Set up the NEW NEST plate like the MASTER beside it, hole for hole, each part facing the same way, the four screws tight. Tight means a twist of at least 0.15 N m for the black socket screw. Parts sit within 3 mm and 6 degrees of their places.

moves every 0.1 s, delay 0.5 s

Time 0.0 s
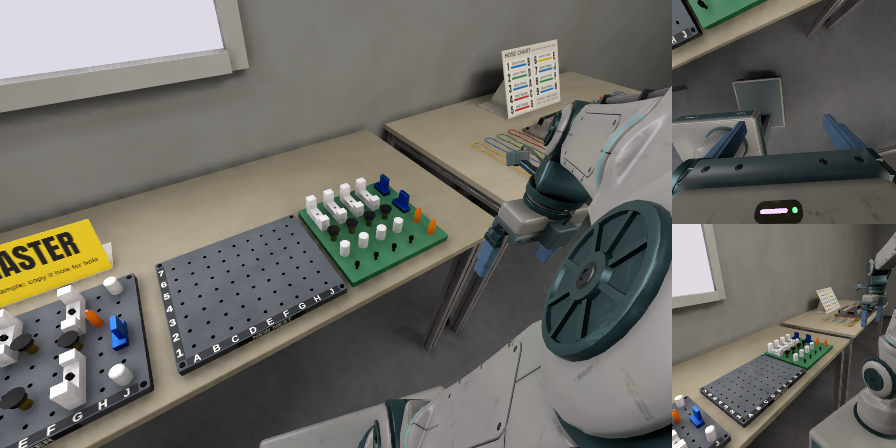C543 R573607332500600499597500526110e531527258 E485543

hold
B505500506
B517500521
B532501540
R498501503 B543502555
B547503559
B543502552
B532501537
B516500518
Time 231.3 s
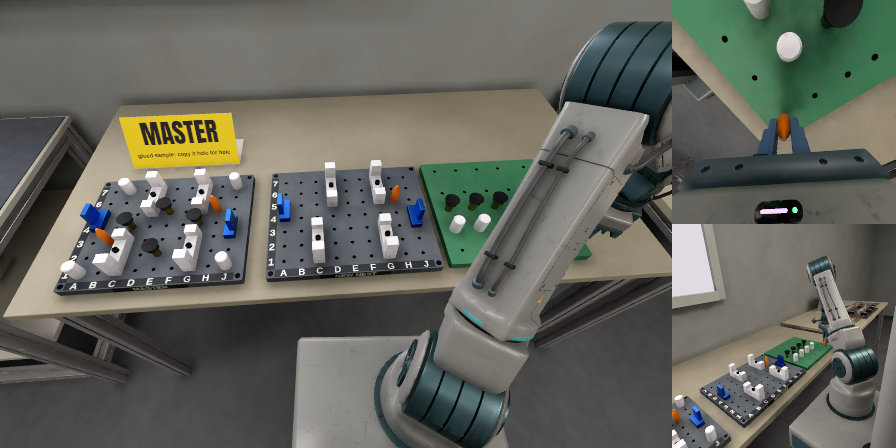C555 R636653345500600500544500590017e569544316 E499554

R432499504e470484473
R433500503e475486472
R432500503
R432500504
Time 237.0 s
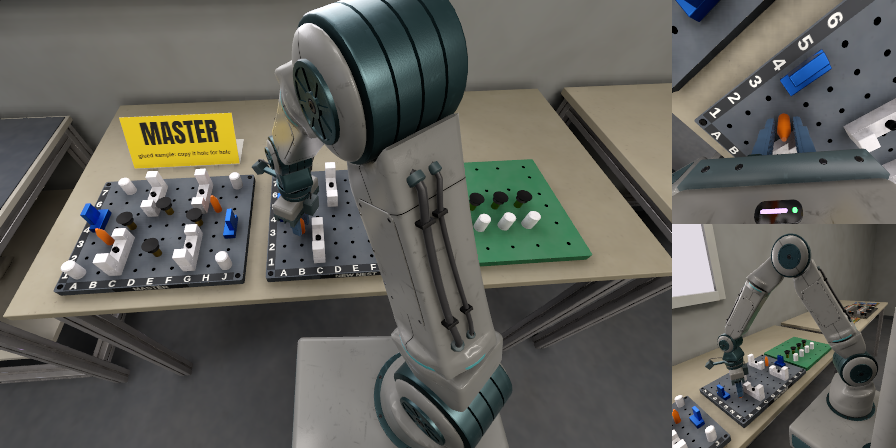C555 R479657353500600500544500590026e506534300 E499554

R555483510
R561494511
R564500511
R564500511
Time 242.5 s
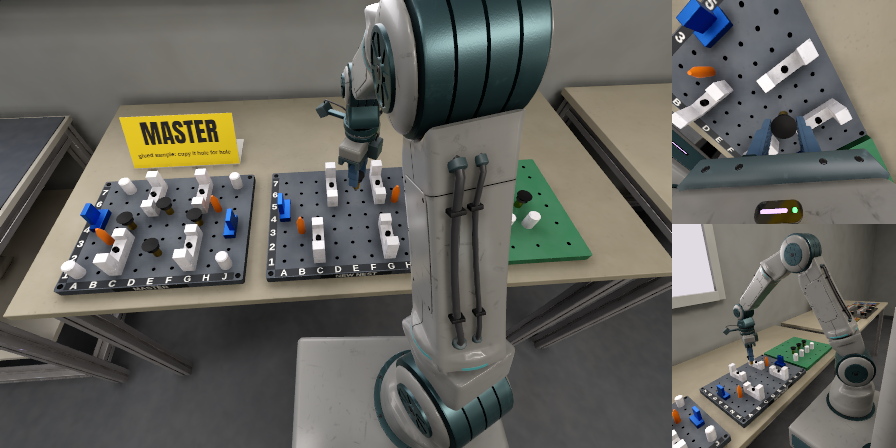C555 R510640375501600500544500590034e518532303 E499554

hold
hold
hold
hold
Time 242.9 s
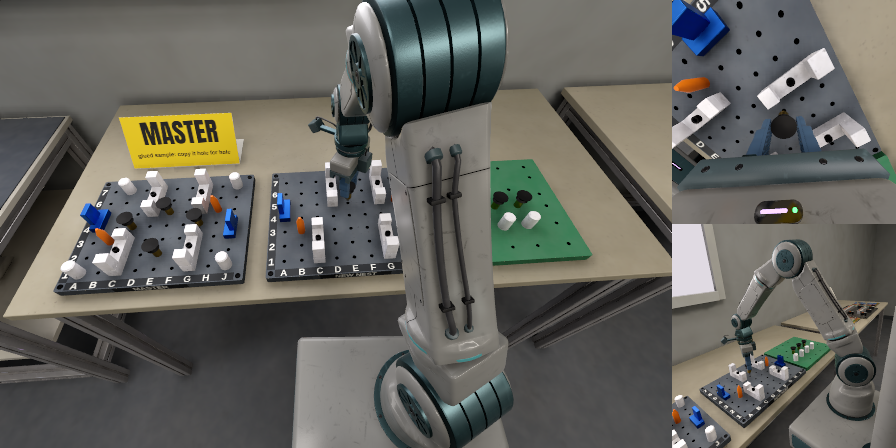C555 R507650376500600500544500590034e515535308 E499554

hold
R501501500
R501502500
R501504500
R500505500
R500506500
R500506500
R501506499
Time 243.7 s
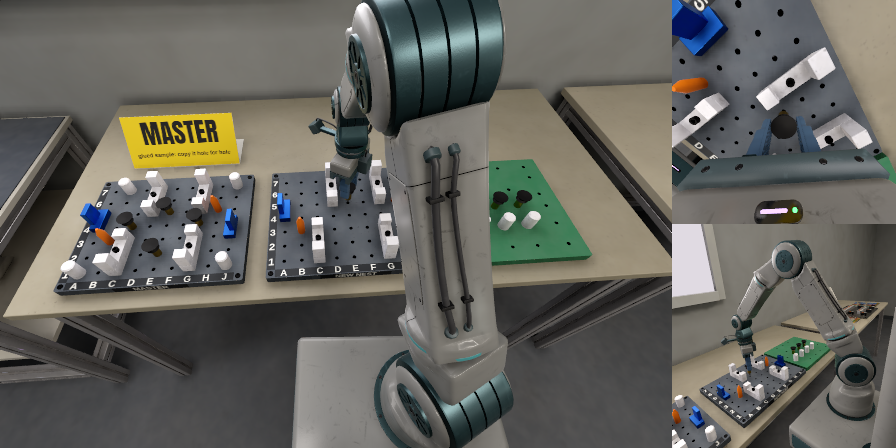C555 R507650376500600500544500590034e515535308 E499554

R501506499
R500506500
R500505500
hold
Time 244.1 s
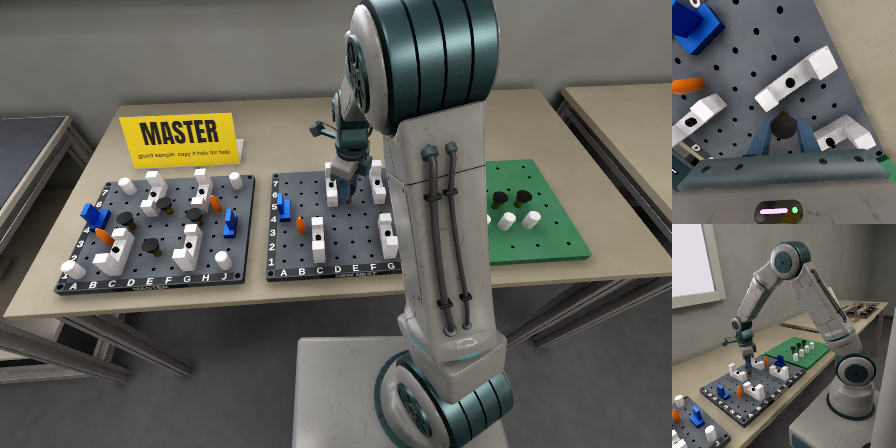C555 R507652376500600500544500590034e515536309 E499554

hold
R500500500
hold
hold
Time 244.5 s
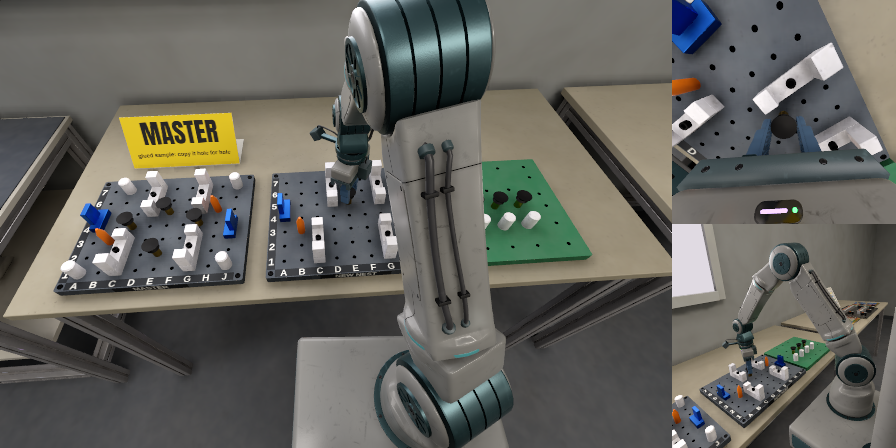C555 R507654376500600500544500590034e515536310 E499554

hold
R500500500500500500514
R500500500500500500510
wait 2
R500498500
R501490500
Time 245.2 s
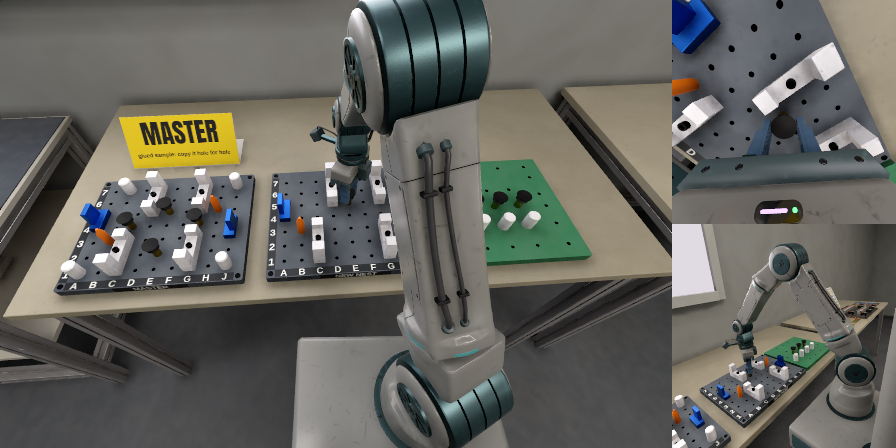C555 R507655376500600500544500590034e514537311 E499554

R504481500
R516473499500503500500
R531471498500507500505
R547476497500514500500
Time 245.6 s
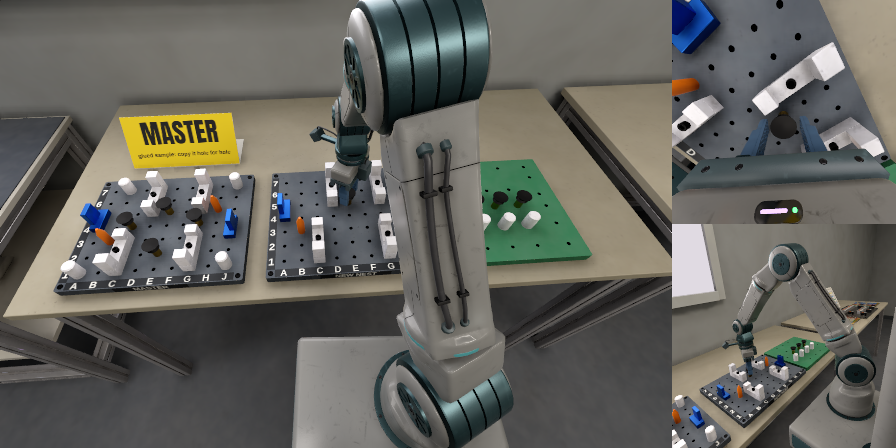C555 R507655375500600500544500590044e514537311 E499554

R558485496500520500500
R562493496500524500497
R563497496500527500500
R563499496499530500500
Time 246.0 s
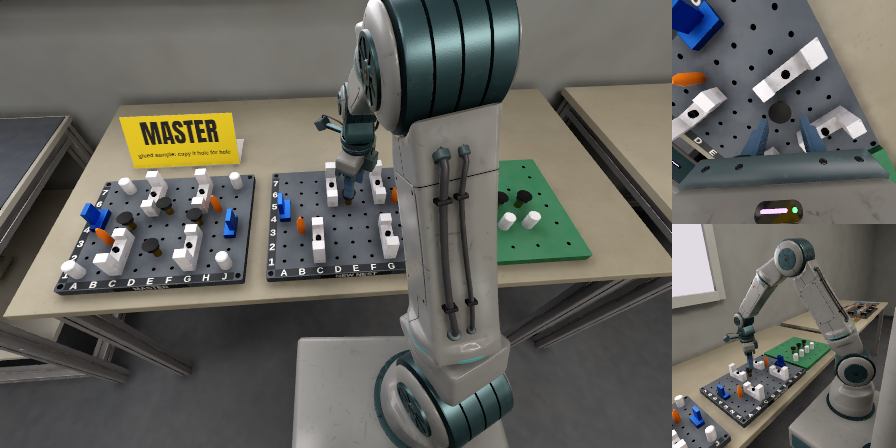C555 R514644375500600500548500588049e519532305 E499554

R563500496499530500500e511503509
R563501497500529500500e511505512
R561501497500527500500
R555501497500522500500
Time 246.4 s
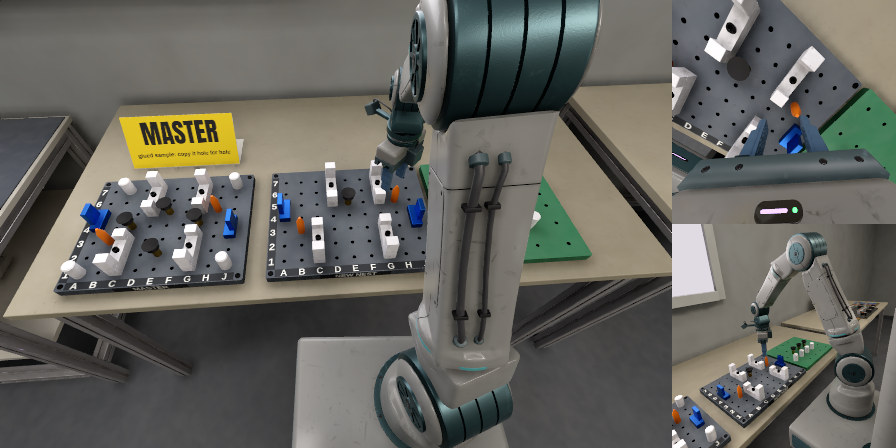C555 R536640374500600500571500570046e525530302 E499554

R547502497500517500500
R537503497500512499500
R529505498500509499500
R520506499500506500500
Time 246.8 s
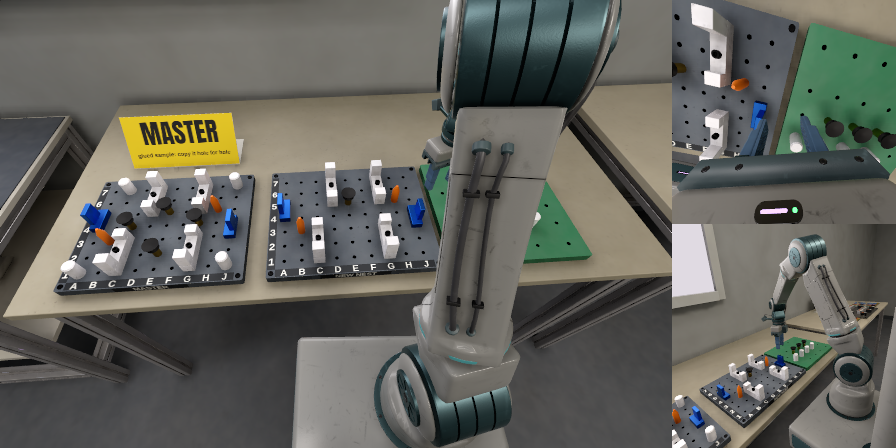C555 R563640372500600500594500534046e531531306 E499554

R512505500500503500500
R505503500
R501501500
hold
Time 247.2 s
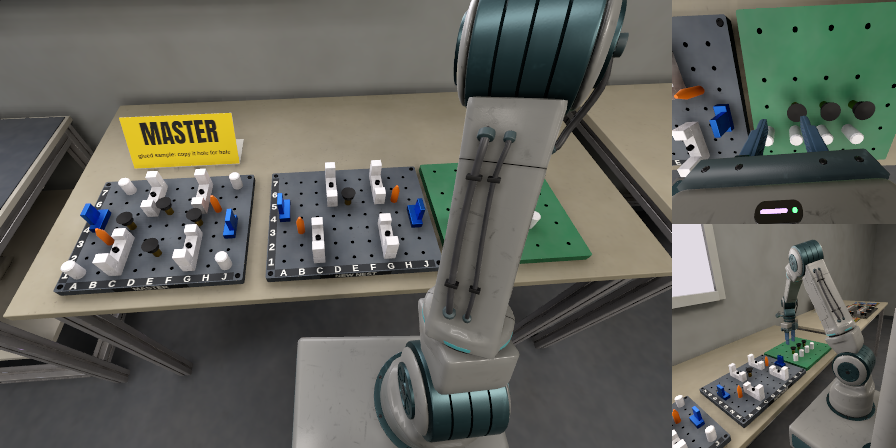C555 R581641371500600500599500511046e537534311 E499554

hold
hold
R499504500
R499508500
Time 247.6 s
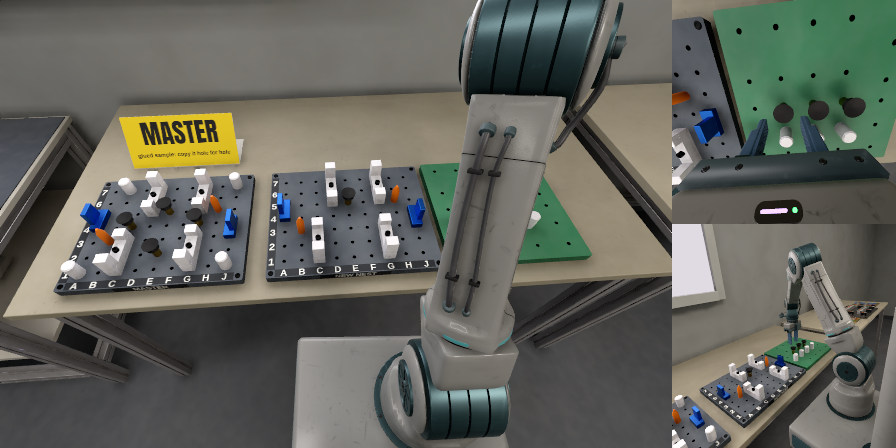C555 R586643371500600500600500507046e539536314 E499554

R500514501
R500518500
R500520500
R500518500
R500513500
R500508500
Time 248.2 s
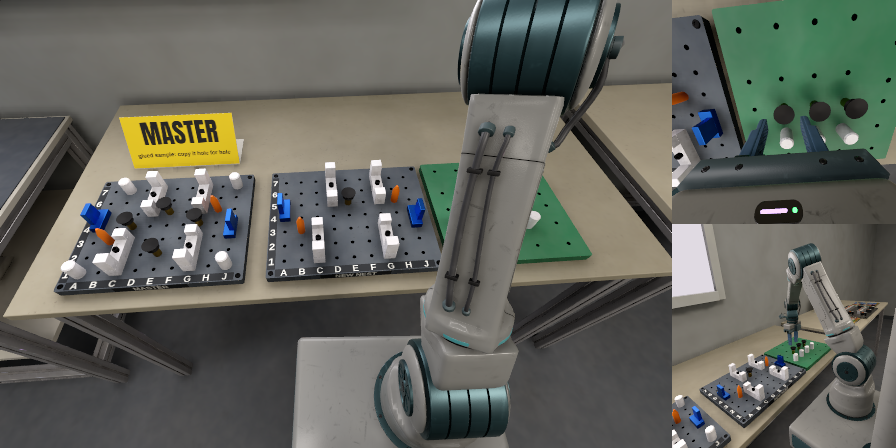C555 R585645371500600500600500507046e539536315 E499554

hold
R500501500501500500460
R500500500500500500460
R500500500500500500462
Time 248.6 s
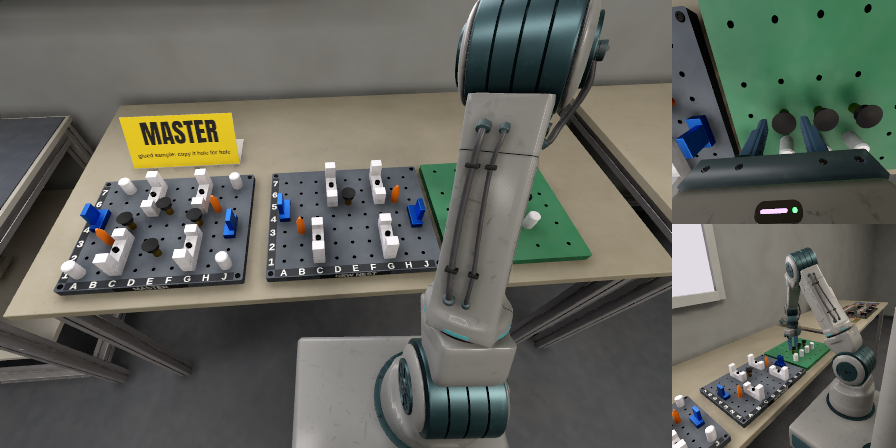C555 R585653371500600500600500507046e540539319 E499554

hold
R499498500
R500489500
R499477499e493492489
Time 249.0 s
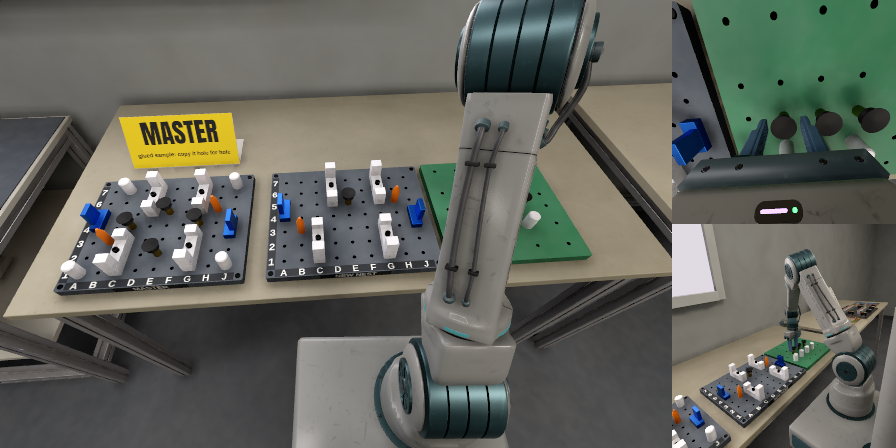C555 R585655371500600500600500507038e541540320 E499554

R493463499
R483457498
R465463497
R447474496
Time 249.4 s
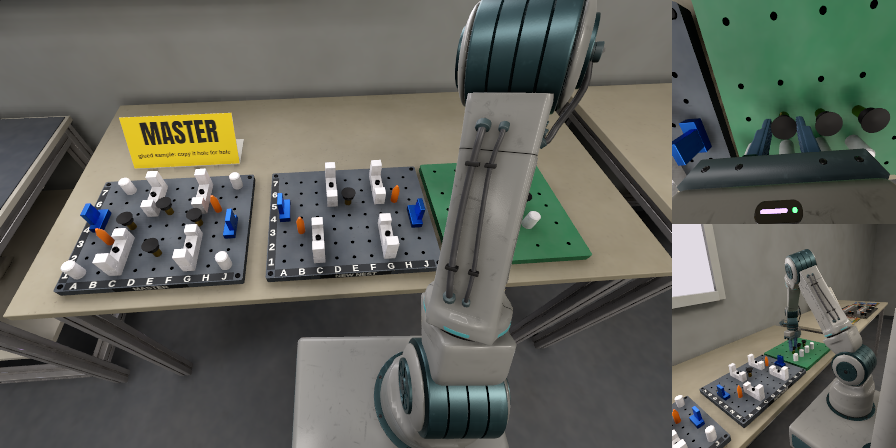C555 R585655371500600500600500507033e541540320 E499554

R436486496
R434494496
R434499496
R433500495
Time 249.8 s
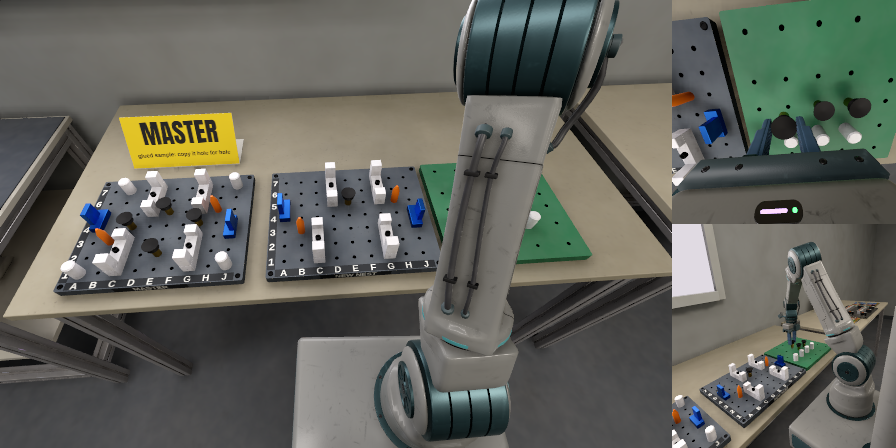C555 R582641371500600500600500507033e537534311 E499554

R433500495
R433500495e482499490
R433500496
R433500496
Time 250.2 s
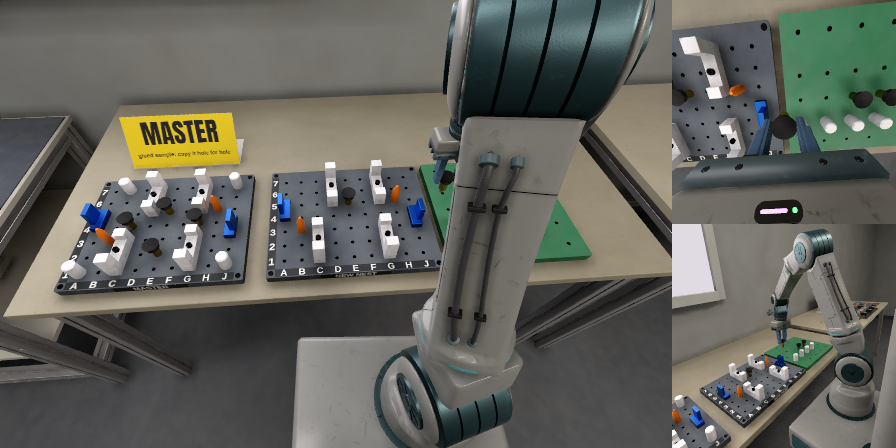C555 R557634369501600501600499507033e530528299 E499554

R435503496
R438508496
R446516496
R456522497
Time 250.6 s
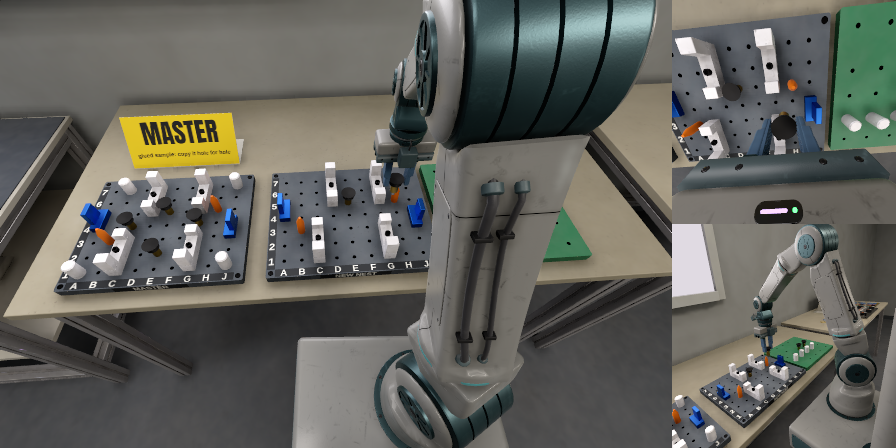C555 R529634367501600500600499507033e523527293 E499554

R473527498
R487527499
R496522499
R500514500
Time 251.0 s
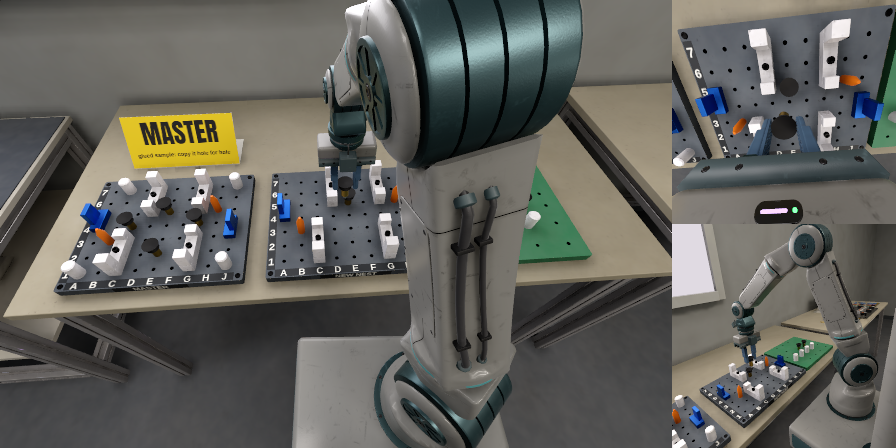C555 R501635365501600500600499507033e515528292 E499554

R501507500
hold
hold
R500499500
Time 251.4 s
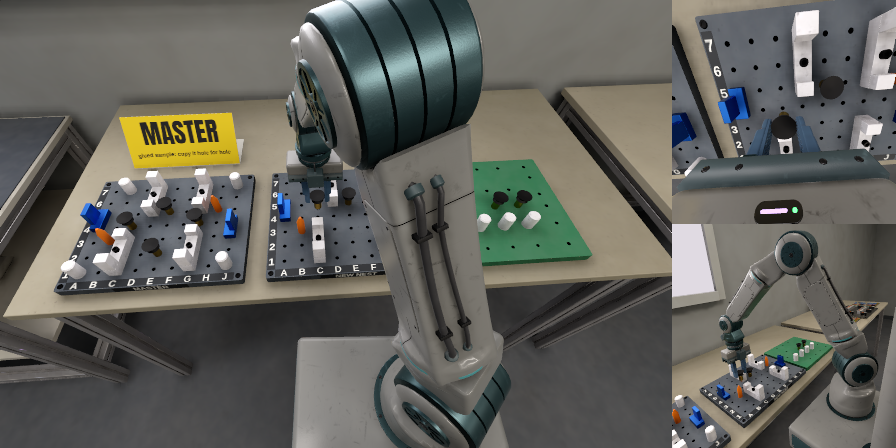C555 R488647364501600500600499507033e506533298 E499554

hold
hold
hold
R500501500
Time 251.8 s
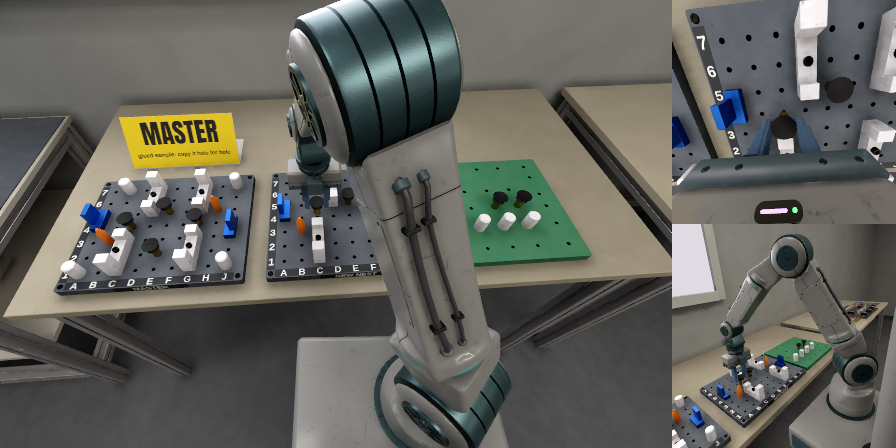C555 R488650364500600501600500507033e505534299 E499554

R500502500
R500504500
R500505500
R500506500
R500506500
R500506500
R500505500
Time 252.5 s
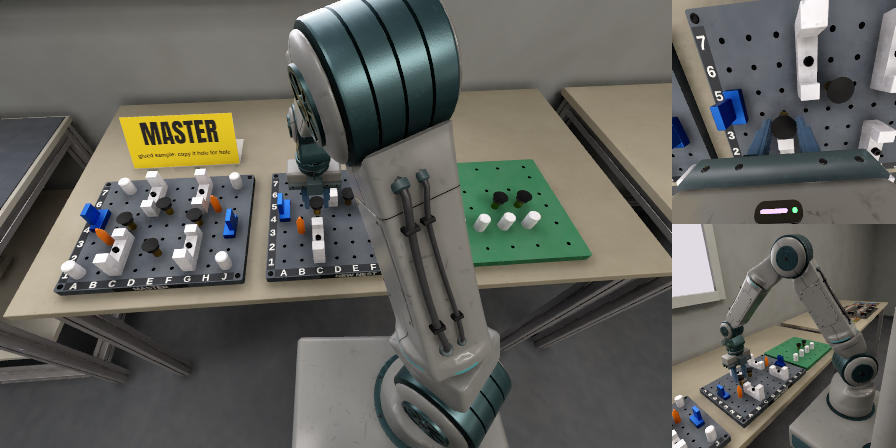C555 R488650364500600501600500507033e505534299 E499554

R500505500
R500505500
hold
hold
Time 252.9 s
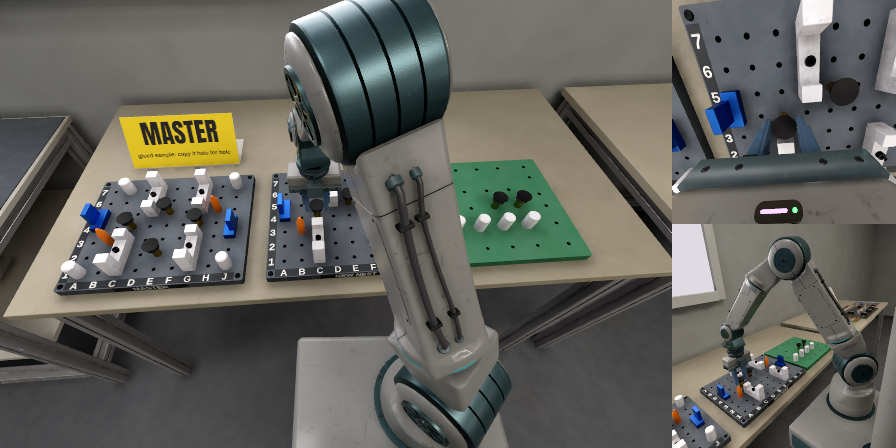C555 R488653364500600500600500507033e504535300 E499554

R500501500500500500514
R500501500499500500511
hold
hold
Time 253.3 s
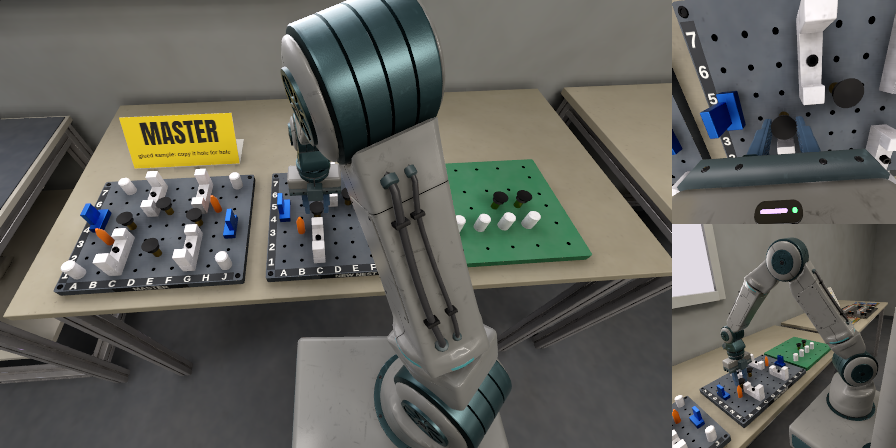C555 R488655364500600501600500507033e503536302 E499554

R501496499
R502487500
R507477500e508491487
R522470502e516488484
R538470503500500500505e524486486
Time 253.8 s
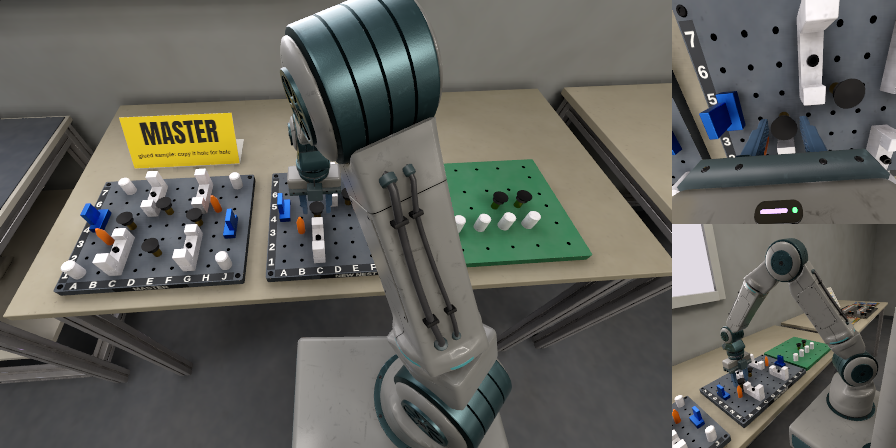C555 R488655364501600500600499507044e503536302 E499554

R554479504e527488491
R563488504500500500500e525492496
R566495505500500500497
R566498505
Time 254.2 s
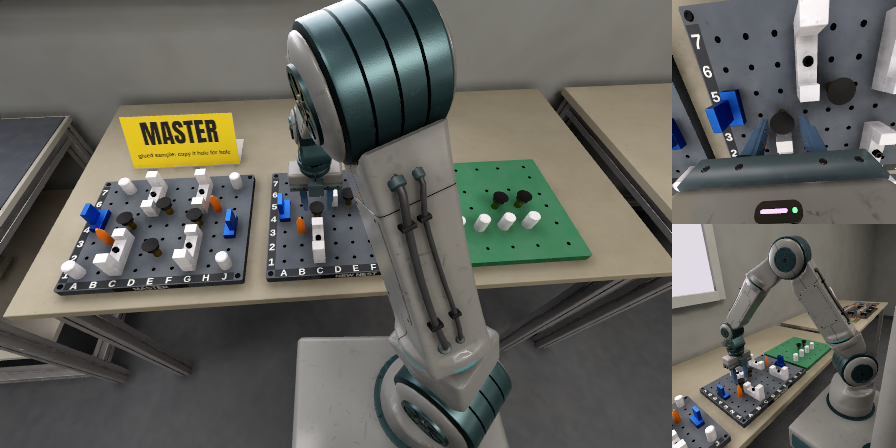C555 R490648364500600500600500507044e507533297 E499554

R567500505
R567500504
R567500504
R567500505
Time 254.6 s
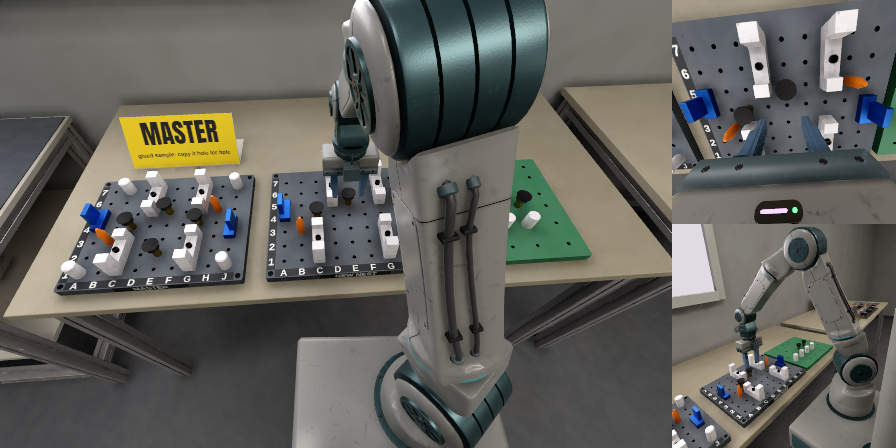C555 R513640366500600500600500507049e518529295 E499554

R566500505
R566500504
R566500504
R563501504e519511522
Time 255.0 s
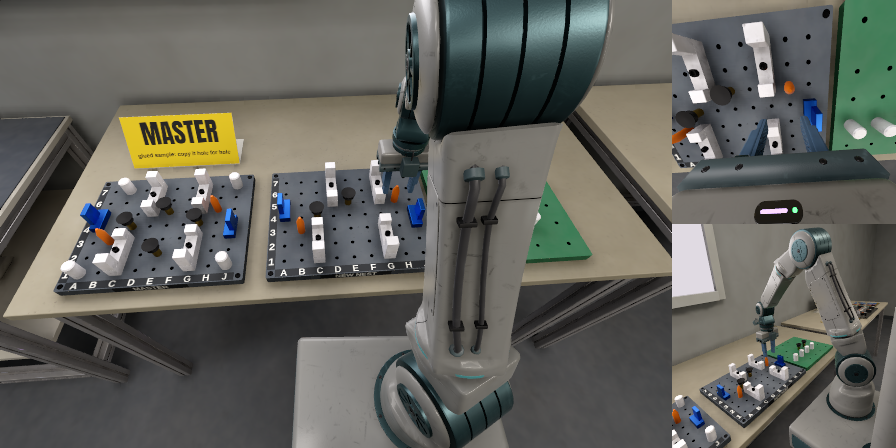C555 R538640368500600500600501507046e524529298 E499554

R557502504
R549502504
R541503503501500499500
R531505502
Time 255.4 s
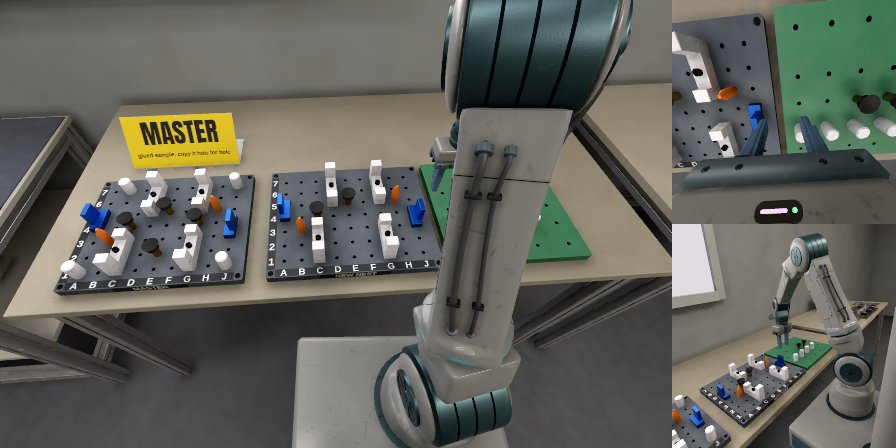C555 R566640369499600500600501507046e533531306 E499554

R519506501
R510505501
R504503501
hold
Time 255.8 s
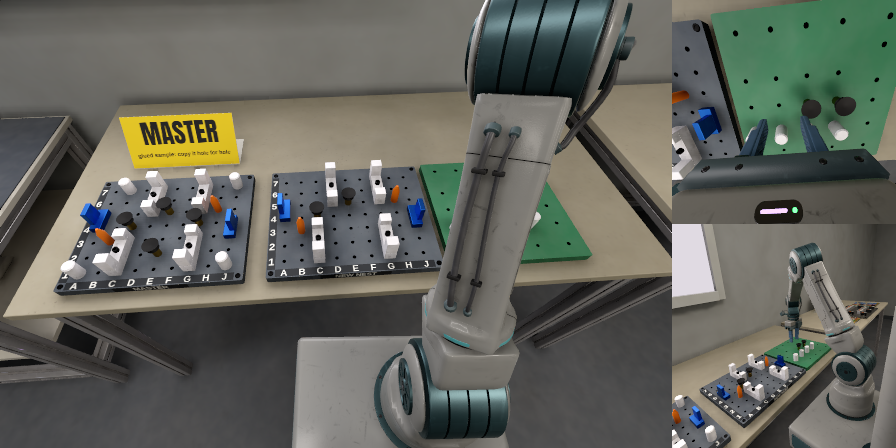C555 R591641371499600499600501507046e542536314 E499554

hold
hold
hold
R500503500
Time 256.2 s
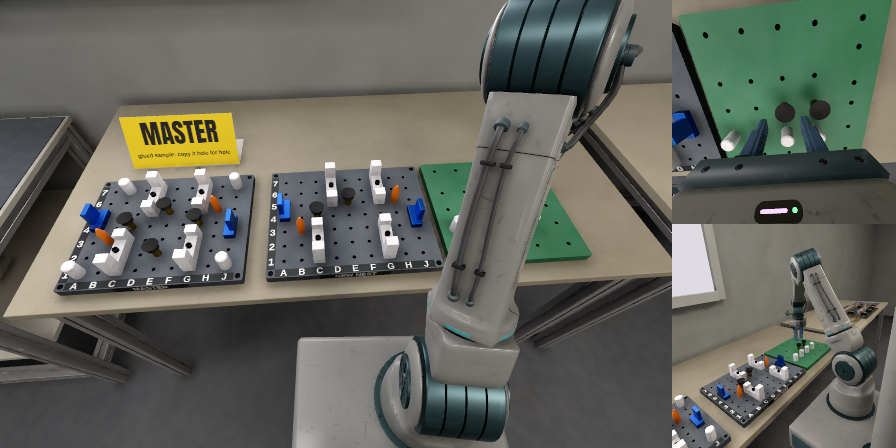C555 R600643372500600500600500507046e546539318 E499554

R500508500
R500514500
R500518500
R500520500
R500518500
R499513500
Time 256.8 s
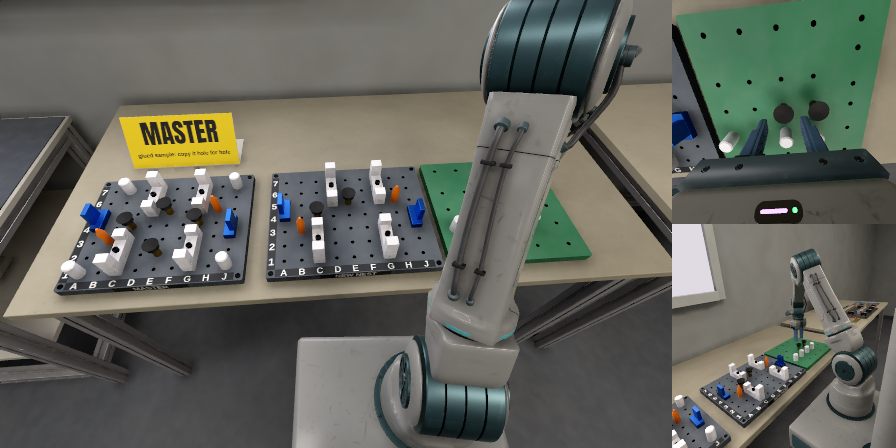C555 R600644372500600500600500507046e547540319 E499554

R500507500
R500503500
R500501500500500500460
R500500500500500500460
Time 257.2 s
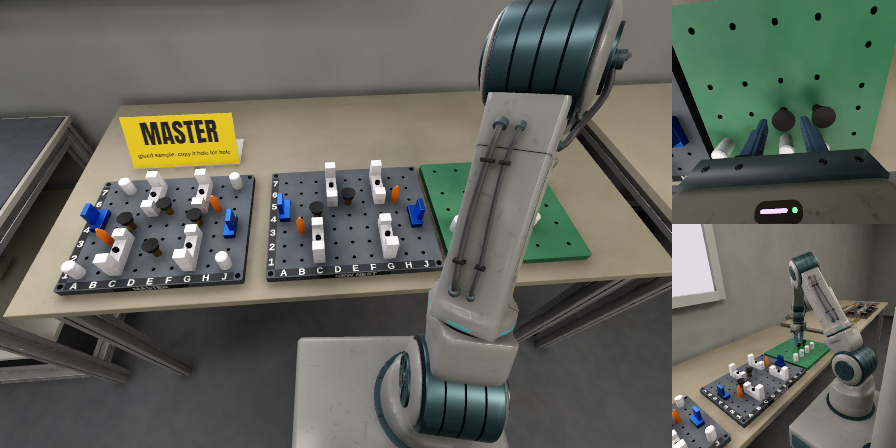C555 R600651372500600500600500507046e548542322 E499554

R500499500500500500460
R500500500500500500490
R500498500500500500490
R500488500500500500490
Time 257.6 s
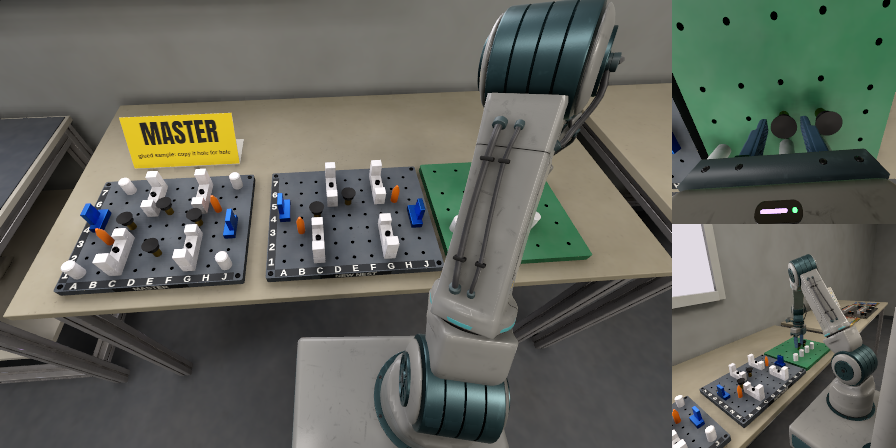C555 R600655372500600500600500507046e549543323 E499554

R499475500
R492462499e487486483
R481457498
R461463497
R444475495
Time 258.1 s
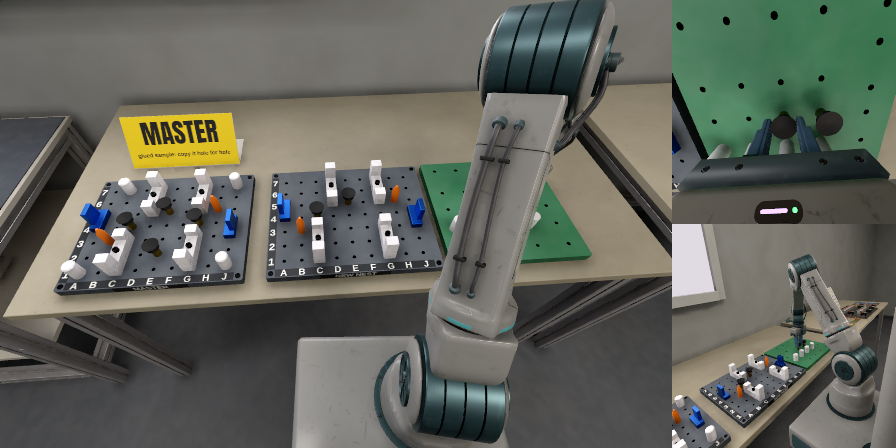C555 R600655372500600500600500507033e549543323 E499554

R434487496
R432495496
R432499495
R431500495
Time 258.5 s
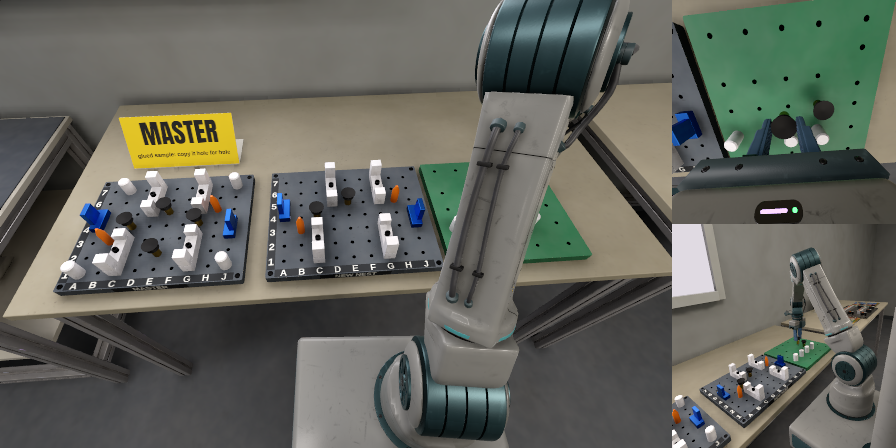C555 R595638371500600500600500507033e541535313 E499554

R432503495
R434508495
R442515496e481501499
R453522497
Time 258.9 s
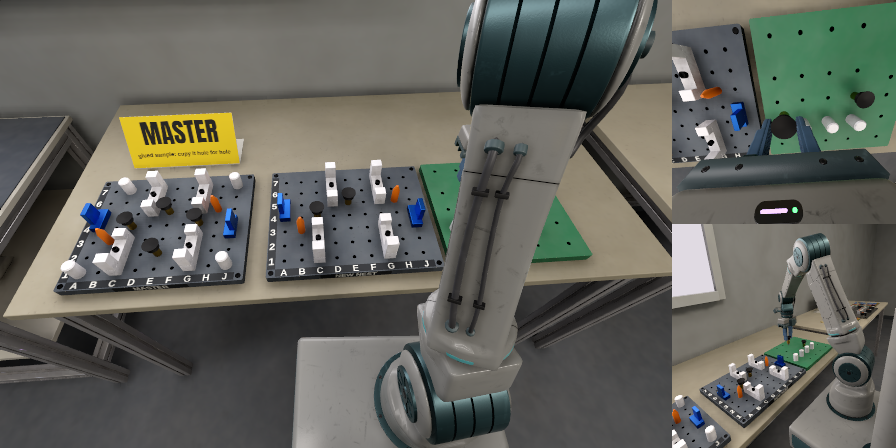C555 R571633370501600500600499507033e534530303 E499554

R470527499
R486528500
R496523500
R499515500
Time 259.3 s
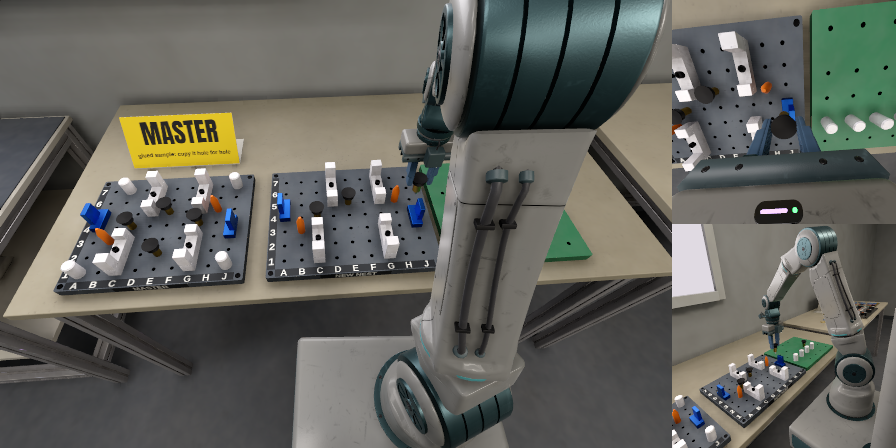C555 R539636368501600500600499507033e525528296 E499554

R500506499
R501502499
hold
hold
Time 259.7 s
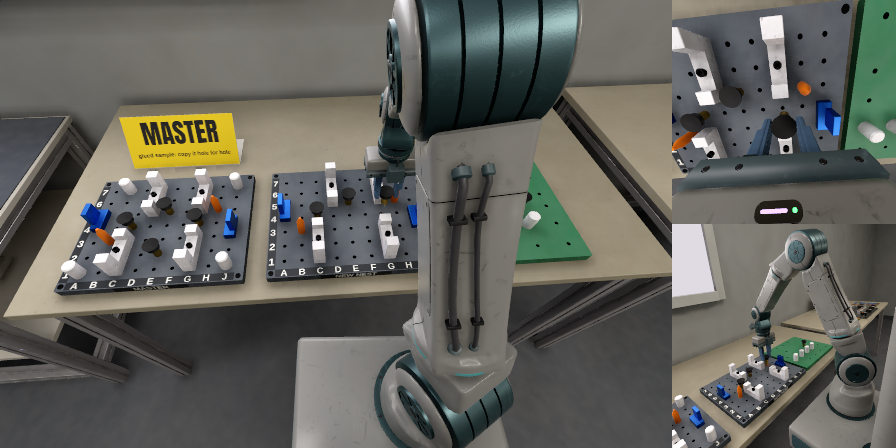C555 R528646367501600500600499507033e520530300 E499554

hold
hold
hold
R500501500
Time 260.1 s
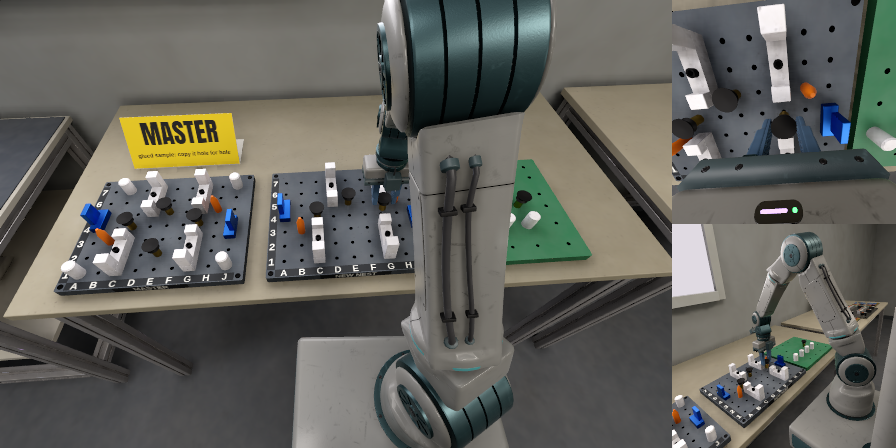C555 R528650367500600500600500507033e519531302 E499554

R499503500
R499504499
R499505499
R500505500
R500506501
R500506500
R500506500
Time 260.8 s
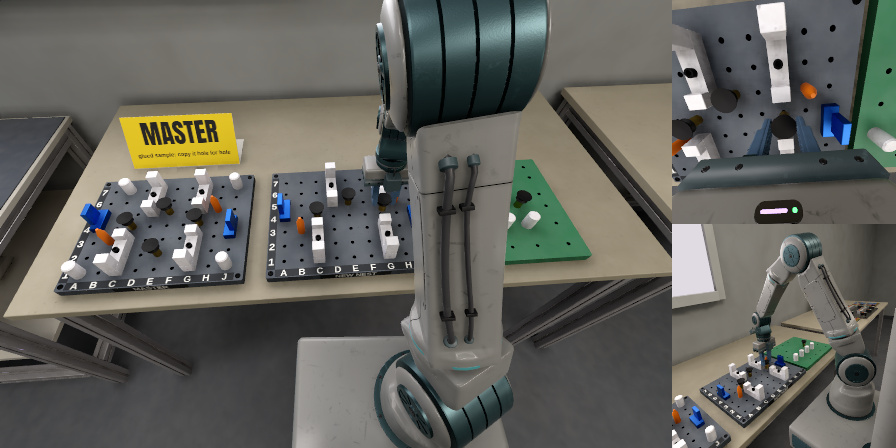C555 R528651367500600500600500507033e519531303 E499554

R500505500
R500505500
hold
hold
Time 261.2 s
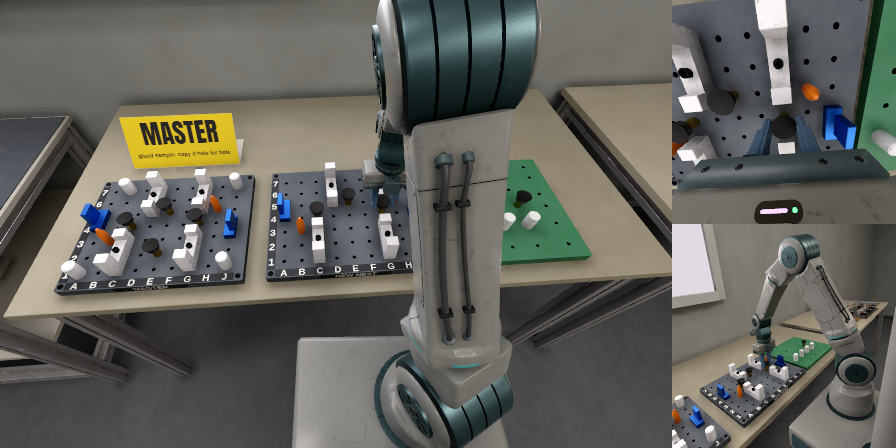C555 R528653367500600500600500507033e519532304 E499554

R500500500
hold
hold
hold
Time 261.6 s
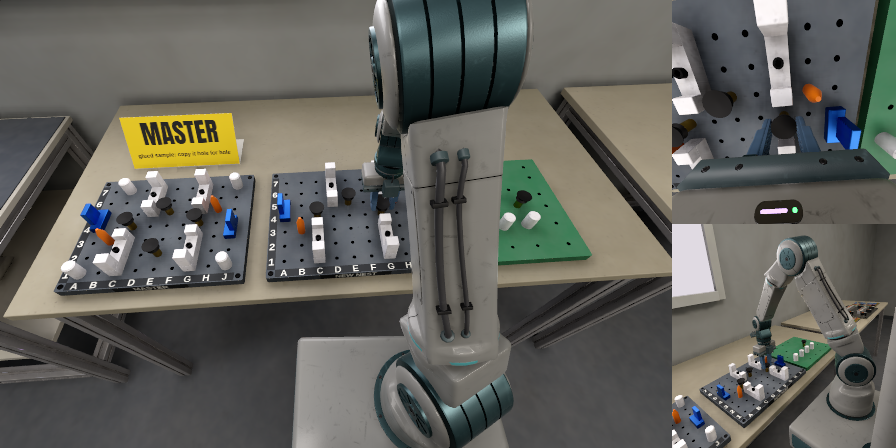C555 R528655367500600500600500507033e518533306 E499554

R500500500500500500514
R500500500500500500511
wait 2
R501498500
R502489500
R505479500
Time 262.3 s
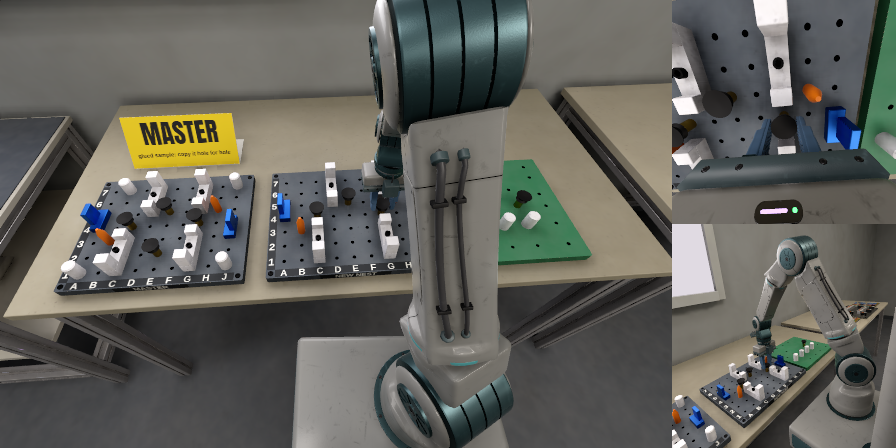C555 R527655367500600500600500507047e518533305 E499554

R520471501
R537470503500500500505
R554477504
R563487504499500500497
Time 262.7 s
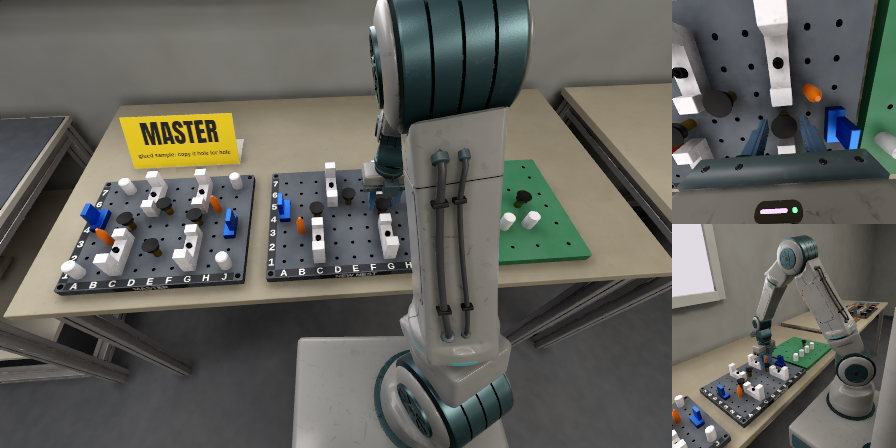C555 R528654367500600500600500507044e518533305 E499554

R568495505
R569499505
R569500505
R568500505
